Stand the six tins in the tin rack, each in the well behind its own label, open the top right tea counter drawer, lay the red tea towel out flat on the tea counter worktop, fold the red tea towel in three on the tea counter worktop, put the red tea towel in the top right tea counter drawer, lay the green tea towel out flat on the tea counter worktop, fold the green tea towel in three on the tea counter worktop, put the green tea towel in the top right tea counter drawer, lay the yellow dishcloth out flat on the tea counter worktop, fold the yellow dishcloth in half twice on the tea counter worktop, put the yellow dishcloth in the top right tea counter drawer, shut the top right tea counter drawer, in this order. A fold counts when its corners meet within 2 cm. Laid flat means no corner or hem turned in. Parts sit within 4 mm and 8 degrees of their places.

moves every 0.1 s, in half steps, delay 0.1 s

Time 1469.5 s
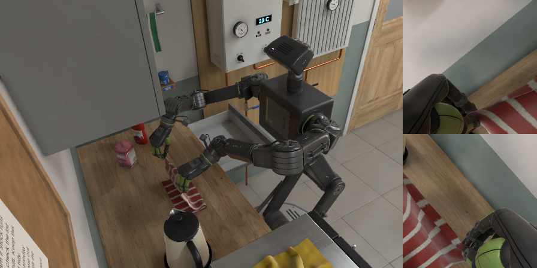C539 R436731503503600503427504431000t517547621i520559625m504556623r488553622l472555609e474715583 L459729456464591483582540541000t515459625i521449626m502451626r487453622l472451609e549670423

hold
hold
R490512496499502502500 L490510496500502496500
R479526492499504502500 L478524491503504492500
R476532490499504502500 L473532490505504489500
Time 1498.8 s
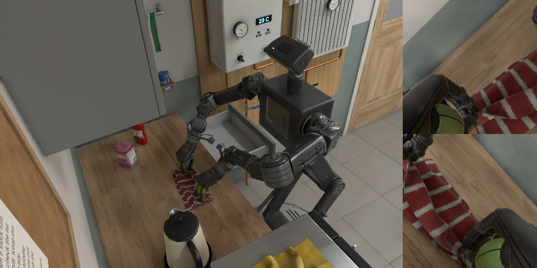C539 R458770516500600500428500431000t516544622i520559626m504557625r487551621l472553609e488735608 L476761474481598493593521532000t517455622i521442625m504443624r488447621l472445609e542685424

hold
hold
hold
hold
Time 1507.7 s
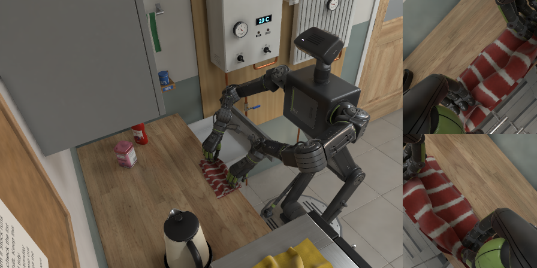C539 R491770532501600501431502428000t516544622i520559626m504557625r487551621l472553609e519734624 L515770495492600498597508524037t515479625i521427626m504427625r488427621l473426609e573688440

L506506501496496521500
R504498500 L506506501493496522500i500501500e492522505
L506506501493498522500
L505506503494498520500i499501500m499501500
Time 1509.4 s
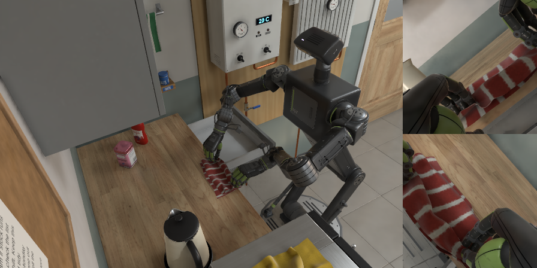C539 R491770533501600501430502429000t516544622i520559626m504557625r487551621l472553609e519735624 L515773495450585483580553527033t515477625i521430625m504429626r488429621l473427609e569708445

L493494496t500490500i500505500m500510500
L495492497t499499501i500505500r500505500l500505500
L497492498t499496501i500506500m500509500l500505500
L498494499t500496500r500505500l500505500
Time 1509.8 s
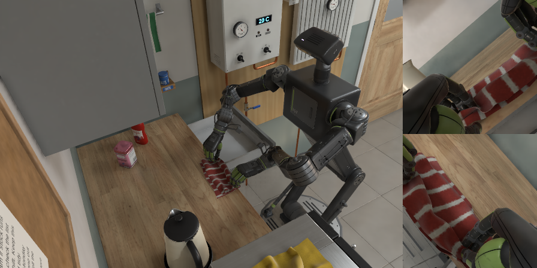C539 R491770533501600501430502429000t516544622i520559626m504557625r487551621l472553609e519735624 L513772495450585482580553527019t515470625i521436625m504436626r488436621l473434609e569707444

L498494499t500495500i500505500m500507499r500505500l500506500
Lt500495500i500504500m500506499r500505500l500506500
L501496498t500495500i500505500m500506500r500505500l500506500
L503496499t500494499i500505500m500506499r500505500l500506500
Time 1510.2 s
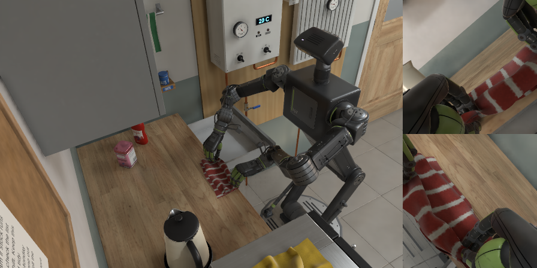C539 R491770533501600501430502429000t516544622i520559626m504557625r487551621l472553609e519735624 L512771495450585482580553527008t515465625i521442625m504442626r488442622l473441610e569706444

Lt500493499i500505500m500507499r500505500l500506500
L503498499t500492499i500506499m500503498r500505500l500506500
Lt500497499i500507499r500505500l500505500
L501498498i500507499r500505500
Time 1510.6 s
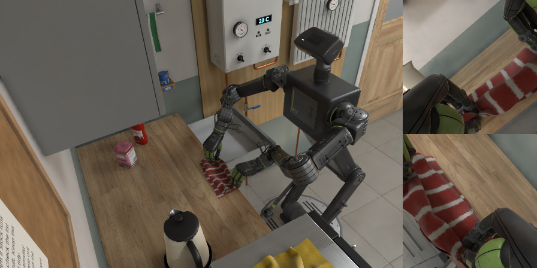C539 R491770533501600501430502429000t516544622i520559626m504557625r487551621l472553609e519735624 L512770495450585482580553527004t515464626i521445626m504444626r488448622l472449610e569706444

Lt500487496i499506497m500504498
Lt501475491i498510495m501506498
Lt503465486i498514493m501508497
Lt503465485i499515493
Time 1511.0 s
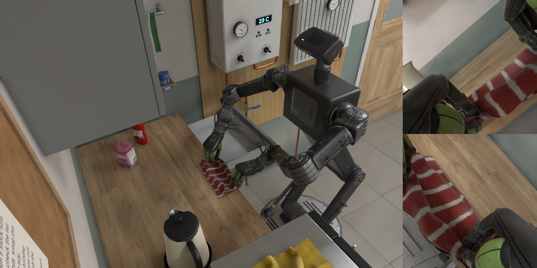C539 R491770533501600501430502429000t516544622i520559626m504557625r487551621l472553609e519735624 L512770495450585483580553527001t516464626i520449626m504447625r487451622l472451610e569706444

L502502497i500515493m500508497
R501494498 L500498496501500498500t503465485i501516493
R501484498499502502500 L499486494502500497500
R499474497499504502500 L497472493502500497500m501508496
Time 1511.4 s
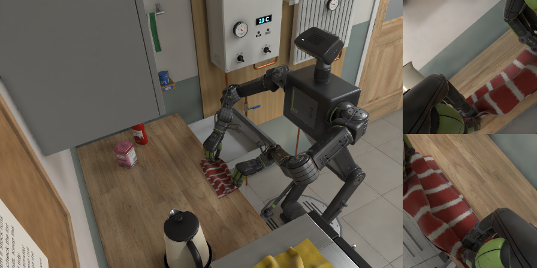C539 R491769533501600501430502429000t516544622i520559626m504557625r487551621l472553609e519734624 L512769495451585483581552527000t515463626i518449626m504448625r487452622l472451610e570705443

R498468499498506503500 L494462494502500497500i500517492
R499468497 L495462497503500495500t503465484
R498470499498504503500 L493462496503500495500m500509496e505466492
R496470495496504502500 L493464496502500497500e504468493
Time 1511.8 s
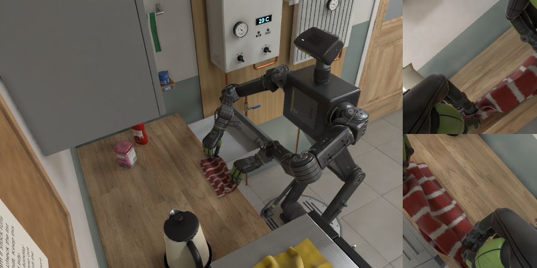C539 R490763532499600500427500431000t516544622i520559626m504557625r487551621l472553609e518733623 L511762494454587485583549528000t516461626i522447626m505447626r487452622l472451610e571699441

R493472496496504502500 L492466495500500496500e506470494
R492472495498504503500 L490464494501500494500i497519492e508468491
R490474494498504503500 L488468493503500495500e508476495
R491474492498504503500m501492496 L488470493502500497500
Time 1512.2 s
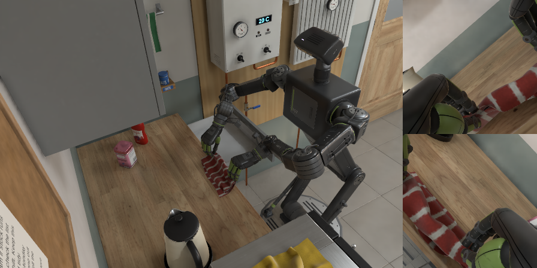C539 R488758531497600498425496434000t516544622i520559626m504557625r487551621l472553609e516731622 L509755493457589486585545528000t517461626i523447626m503447626r488452622l472451610e573692440

R498486496 L496482495
hold
hold
hold
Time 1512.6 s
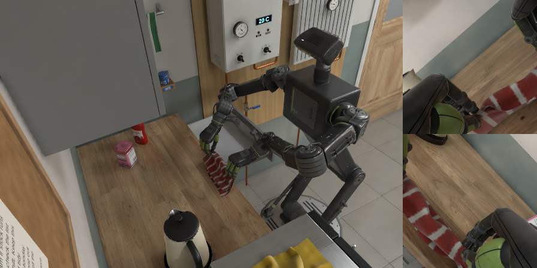C539 R487755531496600497424495435000t516544622i520559626m504557625r487551621l472553609e516731621 L507753492459590486585544528000t517461626i523447626m503447626r488452622l472451610e573691439

hold
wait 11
R504498500 L503500499
R511504505 L508506503499500502500
R520510510 L512514503500500504500
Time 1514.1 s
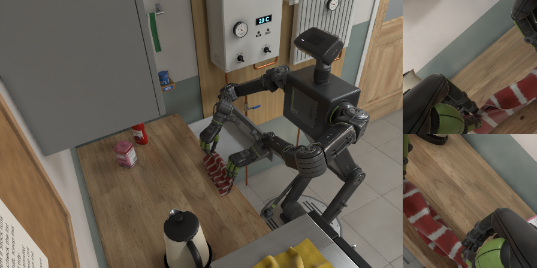C539 R488756531496600497424495435000t516544622i520559626m504557625r487551621l472553609e516731621 L508753492458590486585544528000t517461626i523447626m503447626r488453622l472451610e573691439

R521514511501502498500 L516518505499500506500
R520516513 L516518505497498508500
R517518511501500498500 L514518504497498508500
R514518508501500498500 L512520503499500506500e491514506
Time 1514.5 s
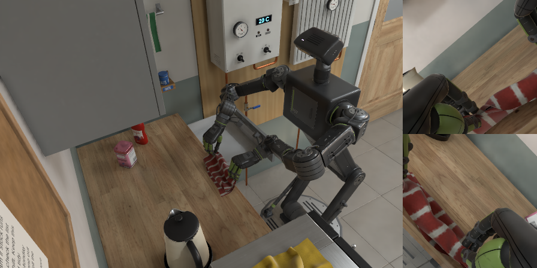C539 R491760534497600497424496435000t516544622i520559626m504557625r487551621l472553609e518733624 L510757493454587485583549528000t517461626i523447626m503447626r488453622l472451610e572697440

R512520507502500497500e505504503 L513520501497500505500e493514507
R510520506e507504504 L512518503497500505500
R507524504503502499500e507506504 L512520503499500506500
R505524503503504499500 L512520503497500508500
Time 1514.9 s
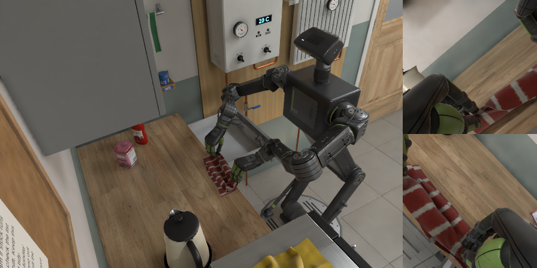C539 R493765535499600499423498436000t516544622i520559626m504557625r487551621l472553609e520734626 L512762494450585483581552527000t517461626i523447626m503447626r488453622l472451610e571700442

R502522501 L512520500497500508500
R495518497501502498500 L511520502497500508500
R486516492502502497500 L511520502497500508500
R483512489502502497500t502521490 L511518502499500506500i496518492
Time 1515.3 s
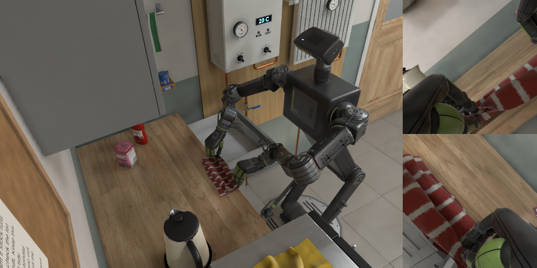C539 R492769535501600500422501437000t516544622i520559626m504557625r487551621l472553609e520735625 L514767495446582482577557526000t517461626i523447626m503447626r488453622l472451610e570706443

R492506495501502498500t501514494i500488495m500495497r500503500l500502500 L507510500
R503500502503502499500t500499499i501497498m500501499r500508501l500507500
R511500509t499485502i501507500m500509500r500514500l500511500 Li493515493
R513500510t498487502i500504500m500506500r500509500l500508500
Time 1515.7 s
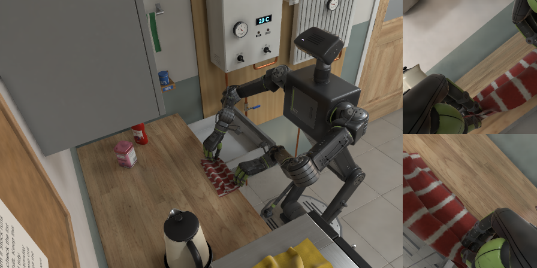C539 R491770535502600502422503438005t516540622i521559625m504560625r487559622l472560609e520735624 L514768495445581481577559526000t517461626i527449626m503447626r488453622l472451610e570707444

R513500510t498477502i500515500m500514500r501511500l500511501
R514498508t499492501i500505500m500506500r500505500l500507500 Li494516493
R511500505t500490500i500510500m500512500r500511500l500511500
R508500503m500510500l500508500
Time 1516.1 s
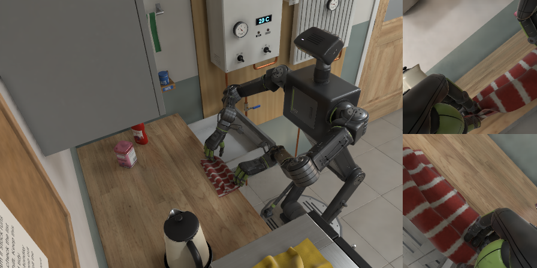C539 R493771537502600502421502438034t515522624i521570625m504571625r487570622l472572609e521735626 L514768495445581481577558526000t516460625i524448626m503447626r488453622l472451610e570707444

Rm500509500l500506500
Rt500499500i500501500
hold
Rm500501501
R503500502t500495500i500505500m500506501r500505500l500505500
R510500506494500506500i500506500 L503500499500502500500
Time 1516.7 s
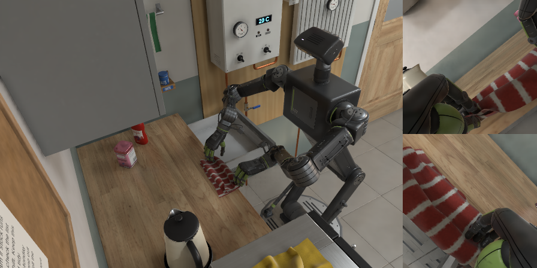C539 R494771537502600502421502438044t515519624i521575625m504579625r487576622l472578609e521735626 L514768495445581481577558526000t516460625i524448626m503447626r488453622l472451610e570707444

R514500511489500514500t500494500i500508500m500508500r500506500l500506500
R514500511485500517500i500504500m500506500 L502498501501504498500
R514500508484498518500t500497500 L502498501499504497500
R511502505486498519500m500498500 L501498498499504497500
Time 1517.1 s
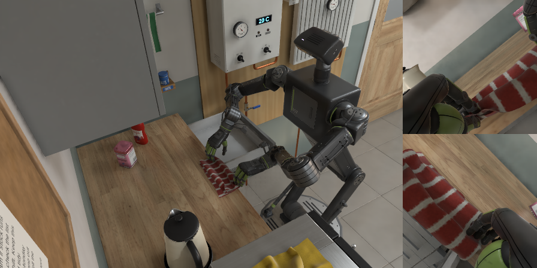C539 R496771539492599493422490438058t514512624i521583625m504587625r487583622l472585610e526736634 L514768495445582483578558525000t516460625i524448626m503447626r488453622l472451610e570707443

R510504504487500518500m500496500r500501500 L501498498501504498500
R508506503487502518500 L503498499501504498500
R508506503486500519500l500501500 L503498499501504498500
R508506503484500518500
